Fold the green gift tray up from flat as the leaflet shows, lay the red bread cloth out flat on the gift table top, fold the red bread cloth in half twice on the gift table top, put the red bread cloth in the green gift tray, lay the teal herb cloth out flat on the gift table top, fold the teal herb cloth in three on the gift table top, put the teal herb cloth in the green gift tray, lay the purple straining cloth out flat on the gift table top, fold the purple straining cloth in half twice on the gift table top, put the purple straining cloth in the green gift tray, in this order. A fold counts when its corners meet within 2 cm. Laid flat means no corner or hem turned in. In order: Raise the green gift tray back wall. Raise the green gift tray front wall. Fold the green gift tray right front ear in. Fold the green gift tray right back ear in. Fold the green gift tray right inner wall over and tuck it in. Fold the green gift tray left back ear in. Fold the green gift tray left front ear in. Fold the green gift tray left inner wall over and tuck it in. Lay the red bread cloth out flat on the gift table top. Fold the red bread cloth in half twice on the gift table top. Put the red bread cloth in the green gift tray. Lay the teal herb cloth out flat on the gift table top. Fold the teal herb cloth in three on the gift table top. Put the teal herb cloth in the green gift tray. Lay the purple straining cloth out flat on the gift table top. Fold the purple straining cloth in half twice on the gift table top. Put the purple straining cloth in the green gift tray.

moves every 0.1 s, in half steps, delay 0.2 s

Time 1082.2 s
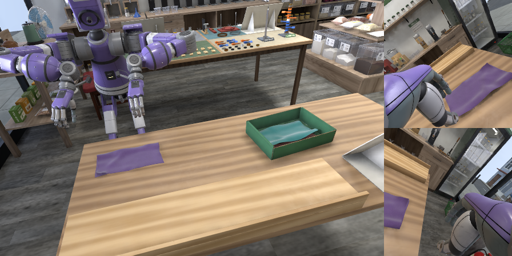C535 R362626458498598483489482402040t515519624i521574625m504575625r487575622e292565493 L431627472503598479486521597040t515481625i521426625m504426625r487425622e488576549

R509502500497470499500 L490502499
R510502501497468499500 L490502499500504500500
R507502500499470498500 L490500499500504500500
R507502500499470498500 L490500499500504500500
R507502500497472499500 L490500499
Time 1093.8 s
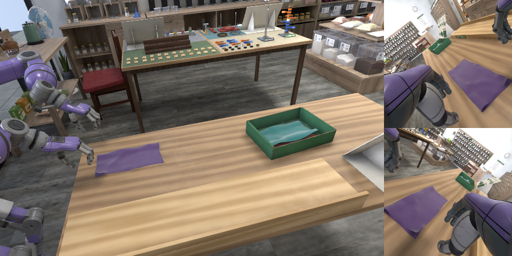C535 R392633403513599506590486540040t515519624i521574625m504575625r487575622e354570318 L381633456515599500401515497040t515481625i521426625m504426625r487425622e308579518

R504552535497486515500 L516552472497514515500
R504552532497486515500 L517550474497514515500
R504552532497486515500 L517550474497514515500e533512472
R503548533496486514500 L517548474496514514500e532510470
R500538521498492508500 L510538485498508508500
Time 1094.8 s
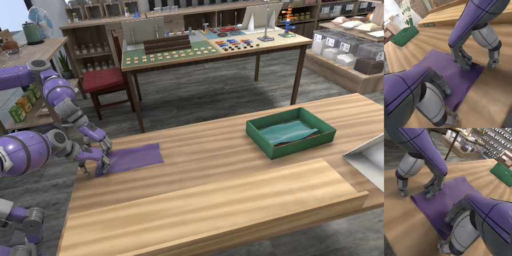C535 R393658417488599501581509558040t515519624i521574625m504575625r487575622e362579335 L387659444490599495402491518040t515481625i521426625m504426625r487425622e321587507

R470504492502500499500m500500501 L468506496499500498500
R469504490501500497500e496502484 L467506494
R467506491501500497500e497502486 L468506496500500500500e490502510
R467506491502500499500m500501501 L467506494499498498500m500499502e489502509
R467504491 L467506494
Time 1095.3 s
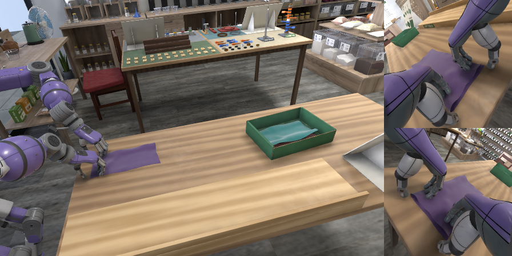C535 R388660416491600502581506559040t515519624i521574625m504574625r487575622e361580332 L382660443493600494402494518040t515481625i521426625m504426624r487425622e318589509

R468506493500500500500 L468508493500500500500
R470506492502502499500m500500501 L468508493500500500500
R469506490503502498500 L467510494499500498500
R472510491509502488500 L469512495497498486500
R474514492515502478500m500500501 L471516498494498473500
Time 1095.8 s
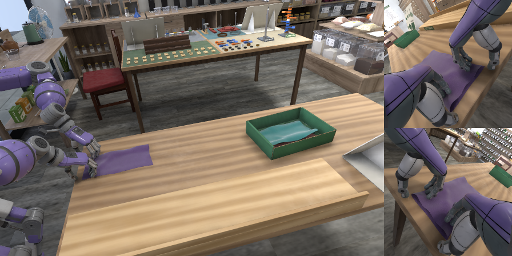C535 R380660414493600504581503559040t515519624i521574625m504575625r487575622e360582328 L374660441496600494402497518040t515481625i521426625m504425625r487425622e315590511

R476516491521502472500 L474518499493498467500
R477516492523502471500m500499501 L475518496495498466500m500502501e458550515
R478516494522502474500e472558472 L476518495493496467500m500503500e459550509
R481516495522504474500e471554477 L477518497493496467500m500504500e457550506
R479518496522504474500m500496500e469556481 L478518499493498467500m500505499
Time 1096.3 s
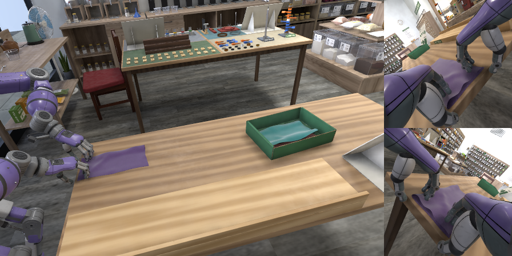C535 R375662413514597518580478556041t515519624i521574625m504577626r487575622e354594319 L369662440521597490404522516041t515481625i521426625m504422626r487425622e306600516

R479516496522502474500 L480518498493498467500m501506499
R481516495521502472500m500494499 L484518496493498467500m501507499
R485516495519502473500 L486516496493498467500
R488516495519502473500m501494498 L486516496493498467500m500507499
R486514496520502475500m501493498e479542503 L485514497493498467500m500507498
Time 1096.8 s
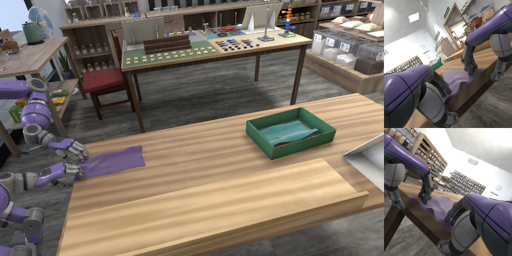C535 R371664413539585535571448547042t515519624i521574625m504577627r487575622e346608314 L365664439550585485416552512041t515481625i521426625m504423626r487425622e295612516

R490510499514502485500e490526506 L490510499495498480500
L497506499
Rm500494499
hold
Lm500506499
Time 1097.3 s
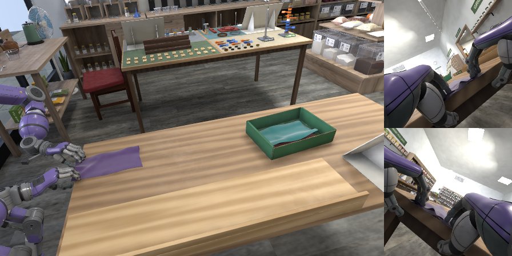C535 R369666412553572545561431538041t515519624i521574625m504575625r487575622e341616314 L363666438568571483429570508040t515481625i521426625m504425625r487425622e289620514

hold
R500500500 L500500500
R499492503m500494499 L501492502
R505488504500500500500 L505488501e506488503
R515490505m499497499 L511490503e510490501
R516498504m500503500 L513498502m500497501
R508506502m500505500 L508506502m500495501
R503508501m500504501 L503510501
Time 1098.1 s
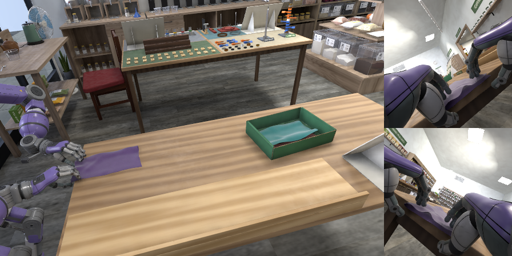C535 R370664413553572545561431538038t515519624i521574625m504569624r487575622e342615315 L364664438567572483428569508037t515481625i521426625m504431624r487425622e290619515

R500510500 L500512500m500497500
R497510499 L498508501
R494506497 L496506500
R490504494 L491504500
R488504495 L488504500
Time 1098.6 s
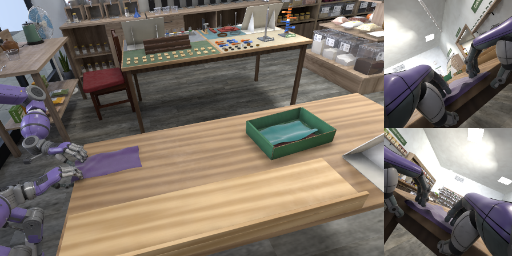C535 R371665414553572545561431538040t515519624i521574625m504574625r487575622e342616315 L365666438568572483429569508040t515481625i521426625m504425625r487425622e290620514

R491502496 L490504499m500503500
R494502497
Rm501496499 L497502499m500504500
Lm500505499
Rm500495499
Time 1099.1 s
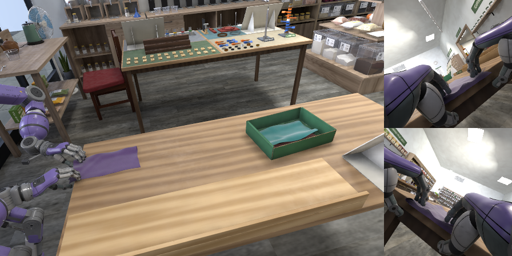C535 R369666413553572545561431538041t515519624i521575625m504577626r487575622e341616314 L363666438568571483429570508042t515481625i521425625m504423626r487425622e289620514

Lm499505499
Rm500495499 Lm499505499
Lm500506499
Rm500495499
Rm500494499
R504502502502500499500t500499500i500501500m500495499r500501500 L503504501499500498500t500501500i500499500m500505499r500499500
R510504506504502495500 L511504499499500494500
R513504511507502492500t500498500i500502500m500497499r500502500 L517504497499498489500t500502500i500498500m500503499r500498500
R516504512507500489500m500499500 L520504498498498488500
R515500510508500491500 L518504499498500488500m501500500
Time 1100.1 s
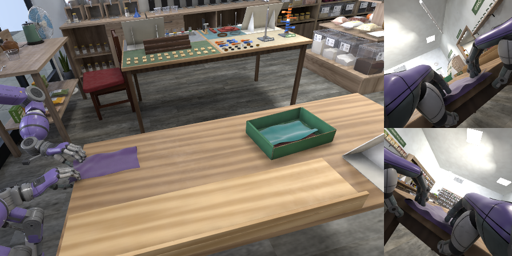C535 R370666413555570546560429537041t515519624i521575625m504574625r487575622e341617315 L364666438570570482431572508041t515481625i521425625m504426625r487425622e289621514

R511498507507500492500m500501500 L512500500497500490500m500499500
R506496503503502494500m500502500 L505496501498500492500
R506494499504502495500m500503500e506498506 L505494501499500494500m500498501
R504494500504500495500m500501500r500497500e505498504 L504494502499498494500t501499500m500499501r500504500
R500494500t501505500i500498500m500499500r500494500 L501494502t501493499i500502500m500501500r500506500
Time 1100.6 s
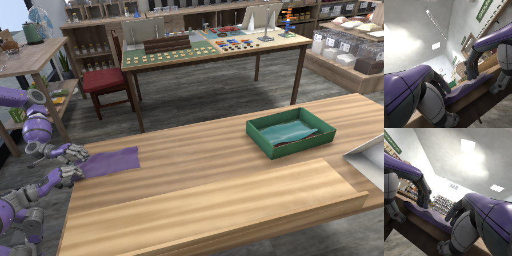C535 R373665415560563549554422532043t515517624i521576625m504573625r487577622e341620317 L368666438576562481437578506042t515483625i521424625m504427624r487423622e290623512

R497492499501500497500t501509499i500496499m500498500 L497492499501500497500t501490499i500504500
R498492497m500498500 L496490500e504492502
R498492497i500497500m500498500r500498500 L497492502t500492499i500503500m500502500r500502500
R498490497502500499500 L498490501499500498500
R497492499t499504500 L498492501t499494499
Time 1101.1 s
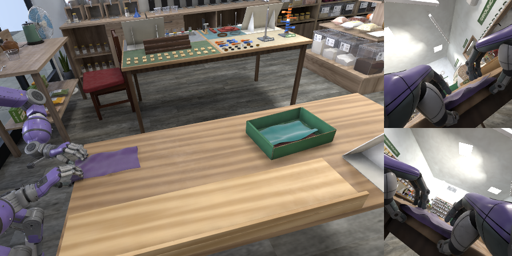C535 R373664415562560550552420531039t516520624i521574625m504574625r487571622e341620317 L368664438578559482440580505038t516479624i521426625m504427625r487429622e290623512

R497494499500500500500t499504500i500498500m500498500r500498500 L497492499500500500500t499494499i500502500m500502500r500503500
R496496498498500501500m500498500r500498500 L497494502501500502500i500502500m500502500
R498496497498500504500t500503500i500497500m500497500r500497500 L497496502t499495500i500503500m500502500
R497496499t500504500i500497500m500497500r500497500 L498496501499500503500t499496500m500502500r500502500
R497494499t500505499i500497499m500497500 L498496501500500504500t500496500i500502500m500502500r500502500
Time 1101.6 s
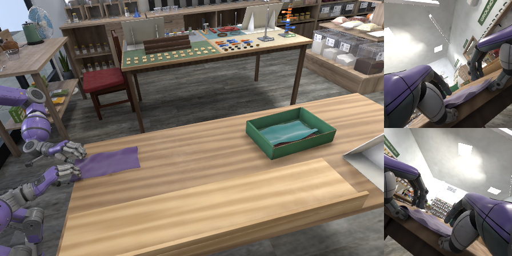C535 R372661414563559550552420530030t516526623i521571625m504571625r487569622e341619316 L367661438578560482440580505029t516473624i521430625m504430625r487432622e290622513

R499496498498500501500t499500501i500498501m500498501r500496500 L498496501t500496499i500503500m500503500r500503500
R499498498t499501501i500497501m500497501r500494500 Lt500496499m500503500r500503500
Rm500496500r500494500 Lt500496499i500503499m500503500r500503500
Rt500503501i500494500m500495500r500494500
Rt500504500i500494500m500495500r500494500 Li500502500m500502500r500502500
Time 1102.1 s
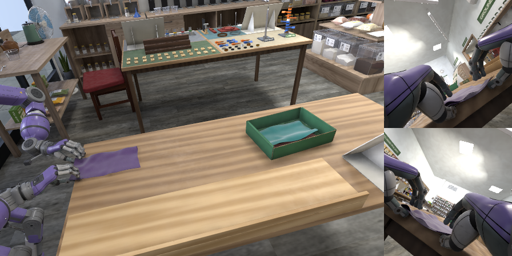C535 R371660414561561550553421532023t515529624i521567626m504567625r487563622e340618315 L366661439577561482439579505020t516469623i521433625m504433625r487436622e289621514

Rt500505500i500494500m500495500r500494500 Li500501500
Rt500501500i500494500m500495500r500494500 Lt499497500
Ri500493500m500495500r500494500 Lt499496500i500501500m500501500r500501500
Ri500493500m500495500r500494500 Li500501500m500501500
Ri500493499m500495500r500495499 Lt500496499i500502500m500502500r500502500
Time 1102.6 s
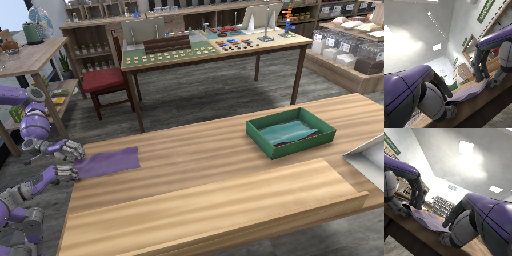C535 R371660414561561550553421532013t515532625i521560626m504560625r487555622e340618315 L366661439577561482439579505017t516468623i521436625m504436625r487438622e289621514

Ri500493499m500495500 Lt500495499i500502500m500502500
R503500501i500494499m500495500 Lr500502500
Rm500495500 Li500501500m500502500
Rm500495500 Lt500495499i500502500r500502500
Rt500511498i499497499m500498499 Lt500495499
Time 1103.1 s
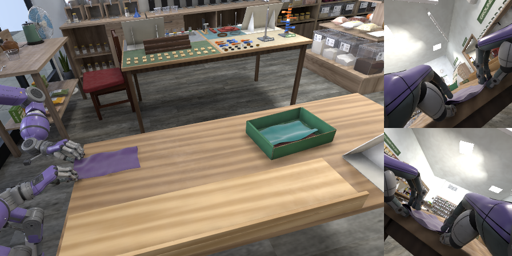C535 R371660414561561550553421532003t515532625i521549625m504552626r487547621e340618315 L366661438577561482438579505013t516467624i521438625m504438625r487441622e289621514

Rt501513497i499497499m500499498 Lt500494499m500501500
Rm500499499 Li500501500m500501500r500501500
R504500500499500503500i500496498m500498499 L505496501501500502500i500501500m500502500r500501500
R510492501495500507500 L511490503500500509500t500493498i500502500r500502500
R515482503493500511500 L515482503501502513500
R519478505494500513500 L518476503502502515500m500501500
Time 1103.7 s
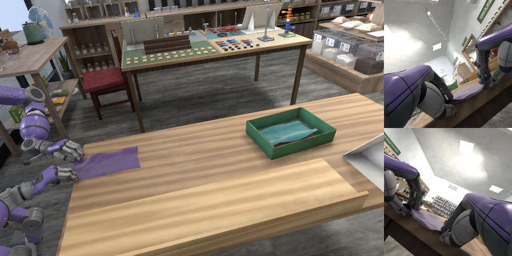C535 R371660414561562550554422532000t515533625i521548625m504549625r487547621e340617315 L366661439576562482438578505010t516466624i521441625m504441625r487443622e289621514

R522476506494498513500 L522476506502500515500i500501500r500501500
R527468507492498514500e521460497 L527470507500500516500m500501500
R530466508491498517500t499514496 L524470505501502518500t499496499i500501500
R525468507491498517500t500512497i499495499 L521466504501502518500t500496499i500502499m500502499
R518472503492498514500t501510497 L517470502500502516500t500495499i500503499r500501500
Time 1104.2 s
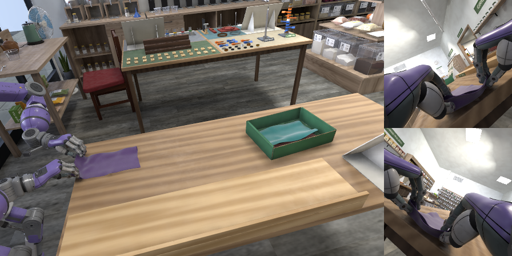C535 R374656414553571546562430536000t516533625i521547624m504547624r487547621e344610313 L369656439568571482429570506003t516460623i521442625m504442625r487445622e292615516

R510484501t501510497 L511482503501502511500t500495498i500503499m500502499
R504494502 Lt500494498i500504499
Lt501493497i500505498m500503499
Lt501492497i499506498
R502498499501500502500 Lt501490497
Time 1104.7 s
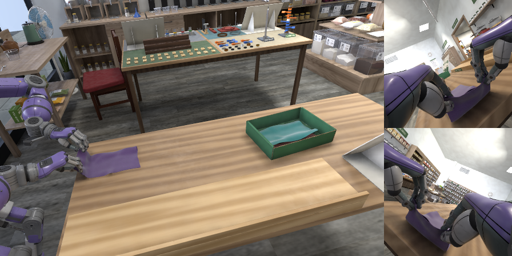C535 R379650416544579542568440542000t515535625i522549625m504548624r487547621e347603313 L373650440557580481420560508000t516458622i521443625m504444624r487446622e295608518

L503498498498500501500t501490496i499507498m500503499
R504496500502500503500 L504496500495500503500r500501500
R504496500503500505500 L504496500495500503500t501489496i500508497e505490501
R510492501501500506500 L508494502498500504500
R519486505496498509500 L520486502500500507500m500503499
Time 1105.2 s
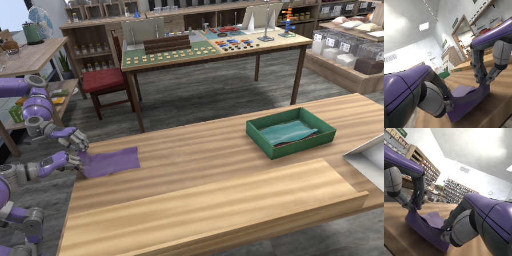C535 R379650416543580543569441541000t515535625i522549625m504548624r487547621e347603313 L373649440557580480420559507000t515457622i520443625m504444624r487446622e295608518

R527480507492498509500 L529478506500502512500m500504499r500501500
R530476508493498511500e519460510 L532476507502502515500
R532476507493498511500e520456511 L532476507503502514500i499509497
R532478507493498511500 L529478506503502514500
R532478507491498512500 L530480508503502514500
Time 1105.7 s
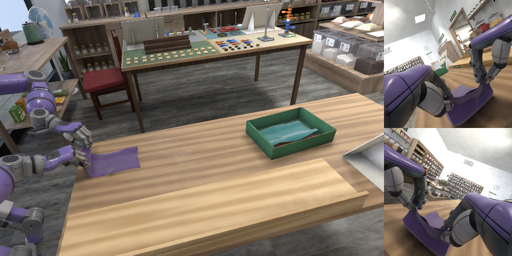C535 R385646417536584541573448544000t515535625i522549625m504548624r487547621e350596314 L379646441550584479415552508000t515457623i521442625m504445625r487448622e299602519

R534480508491498512500 L533482506502502515500i500509497
R535486510489498513500 L535486505502502515500e530458492
R535488510489498513500 L534486508503502517500t501488495m501504498
R535486510489498513500t501511497i499493498 L534484508504502516500r500501500
R537486509492498514500t501510497i499494498e515452531 L534484508504502516500
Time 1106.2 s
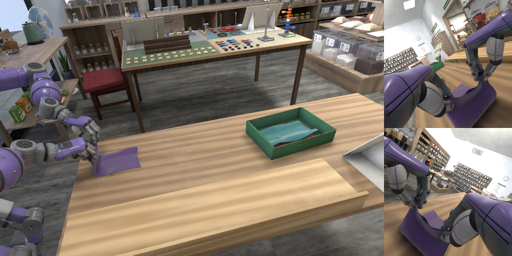C535 R394641419524591533578462550000t515535625i522549625m504548624r487547621e355586318 L388641443536591480408538511000t515457623i521443625m504445625r487448622e306592518

R537490509492498514500t501511497 L534490508503504517500
R535498510491498512500t501511497i499494498 L534498508502502515500
R534510508491498512500t501510497 L533510506503502514500
R534512508493498511500t501511497m500498500 L533510506502502512500
R533512509492498509500 L533512509503502514500
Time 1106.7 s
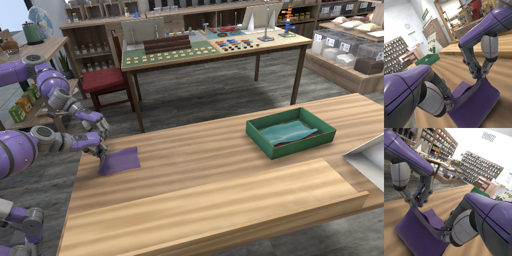C535 R403639421511596525581476554000t515536625i522549625m504548625r487547621e359575326 L396639445521596482404524514000t515457623i521443625m504445625r487449622e314582513

R533512509490498510500t501510497 L533512509503502514500
R533512509491498512500 L532514507502502512500
R532516507493498511500 L529518506502500512500
R530520508492498509500 L529522506502502512500
R527524507492498509500e510520533 L528522505502502512500
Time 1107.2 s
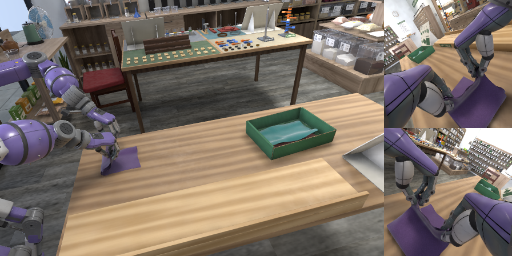C535 R412643423500598518582489557000t515536625i522549625m504548625r487547621e362569337 L405643447509598484402511516000t515457623i521443625m504445625r487449622e321577507

R527524507493500511500e509528532 L529524506503502514500e528502468
R526524506493500511500 L527524507503502514500
R527518507492498509500 L528516505501502511500
R522524506492498509500 L521522504501500511500
R519520505495498507500 L518520503501500511500
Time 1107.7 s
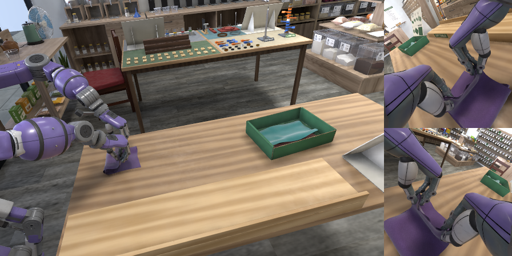C535 R418648425491599511581500558000t515536625i522549625m504548625r487547621e364572347 L411648449497599487402500518000t515457623i521443625m504445625r487449622e328578499

R516518504495498507500 L517518502503502510500
R516518504494498506500 L517518502502502508500
R517518506494500506500 L518518503502500508500
R515516505496500505500 L514516504502500508500
R508510502498500504500 L507508500
